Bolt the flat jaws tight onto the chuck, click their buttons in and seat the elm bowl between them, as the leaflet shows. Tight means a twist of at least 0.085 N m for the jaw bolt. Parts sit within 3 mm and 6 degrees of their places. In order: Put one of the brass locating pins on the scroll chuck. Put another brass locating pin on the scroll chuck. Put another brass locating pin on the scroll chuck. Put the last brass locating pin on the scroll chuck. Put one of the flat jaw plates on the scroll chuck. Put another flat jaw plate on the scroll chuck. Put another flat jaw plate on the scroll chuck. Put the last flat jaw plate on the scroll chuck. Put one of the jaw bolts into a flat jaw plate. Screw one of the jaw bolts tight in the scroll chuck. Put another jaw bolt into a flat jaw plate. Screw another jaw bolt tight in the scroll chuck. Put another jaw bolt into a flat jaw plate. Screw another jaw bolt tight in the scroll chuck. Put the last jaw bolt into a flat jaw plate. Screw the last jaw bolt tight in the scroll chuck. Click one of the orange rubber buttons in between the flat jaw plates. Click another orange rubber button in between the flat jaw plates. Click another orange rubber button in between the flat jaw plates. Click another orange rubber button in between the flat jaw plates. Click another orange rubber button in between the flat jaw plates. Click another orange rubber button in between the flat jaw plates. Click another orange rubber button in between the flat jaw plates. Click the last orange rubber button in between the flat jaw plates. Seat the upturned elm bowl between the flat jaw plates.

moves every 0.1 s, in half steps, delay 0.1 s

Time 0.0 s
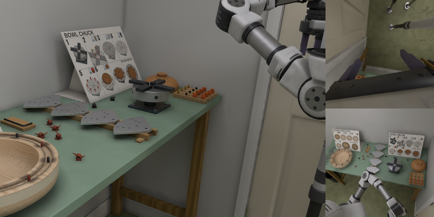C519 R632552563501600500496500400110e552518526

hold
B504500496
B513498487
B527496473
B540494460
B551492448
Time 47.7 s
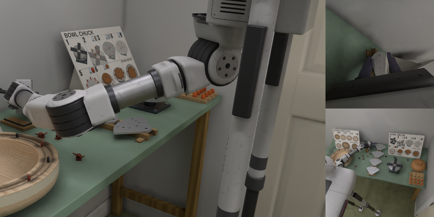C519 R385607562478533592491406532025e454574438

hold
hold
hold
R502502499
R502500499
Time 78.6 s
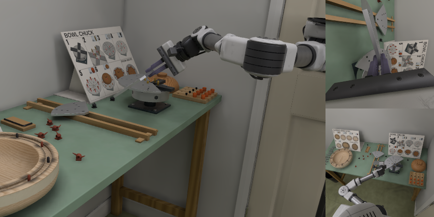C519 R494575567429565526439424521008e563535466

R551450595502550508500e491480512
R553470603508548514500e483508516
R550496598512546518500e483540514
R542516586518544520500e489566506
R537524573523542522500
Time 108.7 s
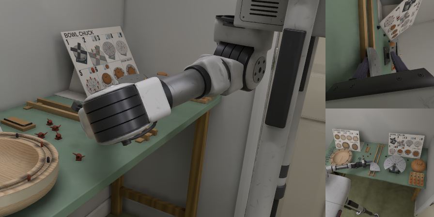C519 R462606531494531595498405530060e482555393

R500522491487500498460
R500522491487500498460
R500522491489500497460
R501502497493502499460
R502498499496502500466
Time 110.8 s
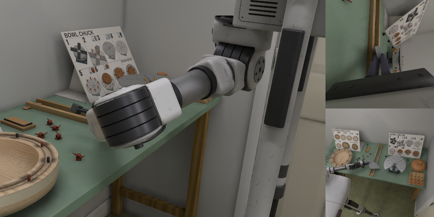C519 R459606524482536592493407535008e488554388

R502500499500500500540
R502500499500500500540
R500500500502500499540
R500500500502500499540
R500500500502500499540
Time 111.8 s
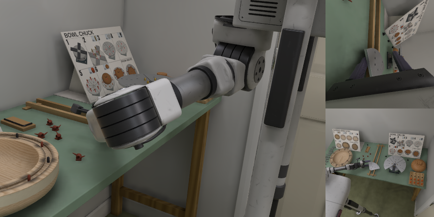C519 R459606524482535592493406535075e488554388

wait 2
R499502498
hold
R500504500
hold
R500504500
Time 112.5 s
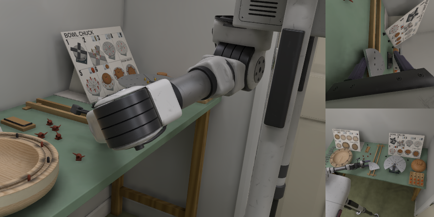C519 R459607524482535592493406535075e488554388

R500502500
R500502500
hold
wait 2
R504498482
R509494461500502500500
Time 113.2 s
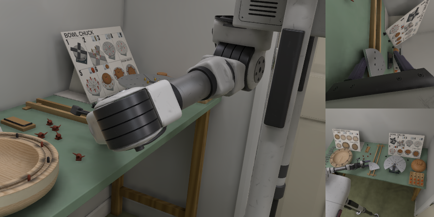C519 R459607524482535592493406535075e489554387

R510484447500512500500
R510476447500526500500
R505470468500540500500
R503468489500548500500
R498470505500552500500
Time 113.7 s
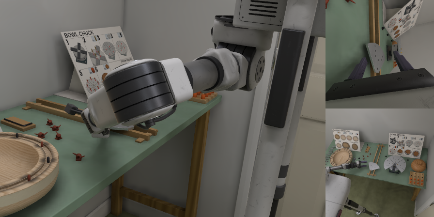C519 R461602514501535594500406535075e488535387

R496472509500552500500
R493474513499552498500
R490478515499552498500
R487482514502552499500e440488582
R486484512502552499500
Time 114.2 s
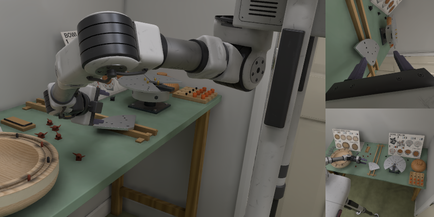C519 R459595517543535583515406532075e473526405

R484486513500552500500
R483490514500552500500
R482494512499550498500
R481500510499550498500
R481508510500550500500
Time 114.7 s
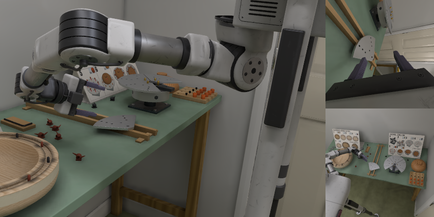C519 R455592520575534556526406522075e461530428

R483520511500546500500
R490530510499532498500e479536584
R495534507499518498500
R499524503500508500500
hold
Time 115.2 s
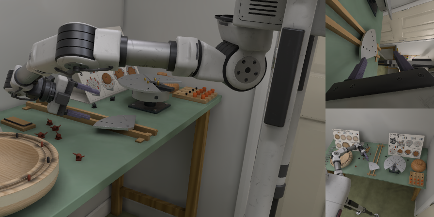C519 R451598522588534532531406513075e456539446

R500502500
hold
R501502502
R505514504
R510530506500498500500
R513540507
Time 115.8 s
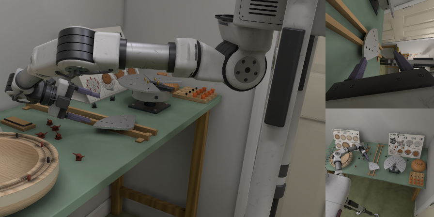C519 R453601523588534532531406513075e456541446

R515542508
R521532509
R524518510
R525506509
R525502509
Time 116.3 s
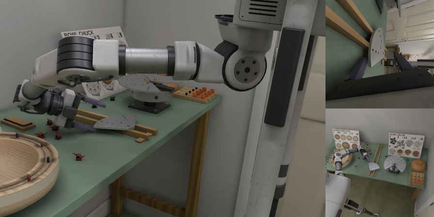C519 R458608525588534532531406513075e456544446

R516500505
hold
R500500500
hold
R500500500500500500460
R500500500500500500460
R500498500500500500460
hold
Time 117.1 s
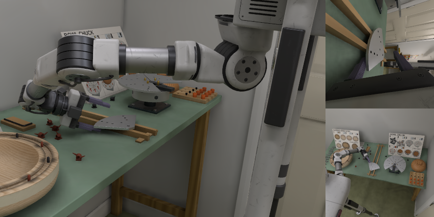C519 R460608526588534532531406513072e456543445

R500498500502500499460
R500500500502500499460
R500500500500500500460
R500500500500500500471
hold
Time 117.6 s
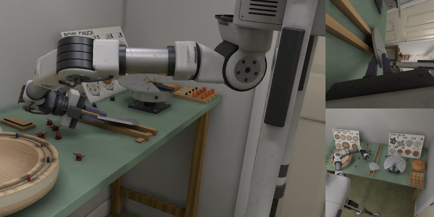C519 R460607526589533533531406513010e456544445

hold
hold
R500502500
R500498500
R500496500497500504500
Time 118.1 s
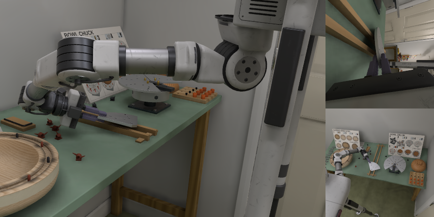C519 R460607526589532533530405512010e456544445

R500496500
R498498501e499486503
R498496501
R497496499
R497496499
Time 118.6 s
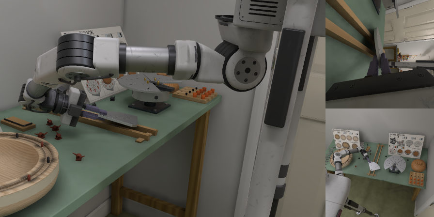C519 R460606526589533533530405513009e456542445

R497496499
hold
R500498500
hold
hold
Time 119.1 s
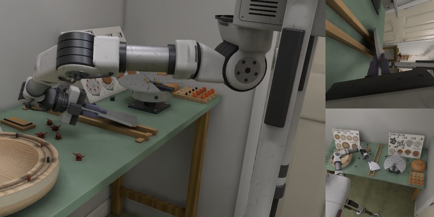C519 R460605526589533533530406513008e456541445

hold
R499482498
R499460498
R500426500
R500404500e507440487
R500394500e509434488
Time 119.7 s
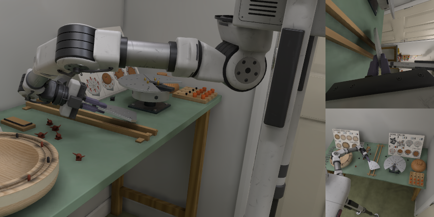C519 R460595526588535533532406514008e457533442

R500396500e511442487
R499416498e509458488
R499440498e508468494
R500468500e504484498
hold
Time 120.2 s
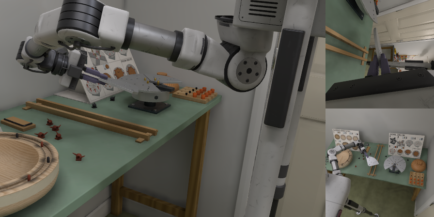C519 R460574526588534533532406514008e459521440

hold
hold
B499499500
B498496500
B497491500
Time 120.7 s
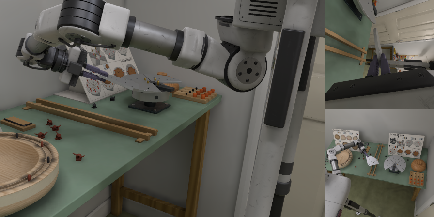C519 R460574526588534533531406514008e460522440

B495486500
B493481500
B491477500
B489473500
B487469500
